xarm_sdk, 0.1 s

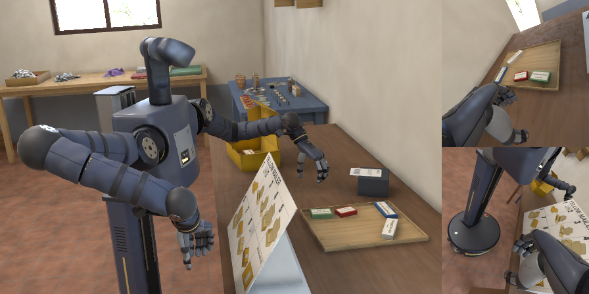R 271 -359 915, 0 -1 -100, -17 99 -1, 42, tips 15 18 124, 21 75 126, 4 75 125, -12 75 121, -28 78 109. L 467 325 872, -4 -8 -100, -92 40 0, 62, tips 15 -8 124, 21 -85 125, 4 -85 125, -12 -86 121, -28 -88 109. Base. Camera 691 -1257 1517, -32 90 -31, 95 32 -6
right.set_servo_cartesian([271.3, -358.8, 914.7, -179.7, 0.0, -170.1])
right.set_gripper_position(372)
right.move_thumb(15.5, 18.2, 124.2)
right.move_index(21.3, 75.3, 125.5)
right.move_middle(4.1, 75.3, 125.2)
right.move_ring(-12.3, 75.4, 121.5)
right.move_little(-27.6, 77.5, 109.5)
left.set_servo_cartesian([467.3, 324.6, 872.1, 179.9, -5.2, -113.6])
left.set_gripper_position(553)
left.move_thumb(14.9, -7.7, 124.3)
left.move_index(20.9, -85.2, 125.4)
left.move_middle(3.7, -85.1, 125.0)
left.move_ring(-12.4, -85.8, 121.4)
left.move_little(-27.5, -88.2, 109.0)
base.move(0.0, 0.0, 0.0)

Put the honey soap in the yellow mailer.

right.set_servo_cartesian([271.5, -358.8, 914.6, -179.8, 0.0, -170.2])
right.set_gripper_position(371)
right.move_thumb(15.2, 18.4, 124.8)
right.move_little(-27.6, 77.7, 109.5)
left.set_servo_cartesian([482.7, 293.6, 866.9, 180.3, -3.7, -122.6])
left.set_gripper_position(557)
left.move_thumb(15.0, -7.4, 124.3)
left.move_index(20.9, -85.7, 125.4)
left.move_middle(3.7, -85.3, 125.0)
left.move_ring(-12.4, -86.0, 121.4)
left.move_little(-27.4, -88.5, 109.5)
base.move(0.1, 0.0, 0.0)
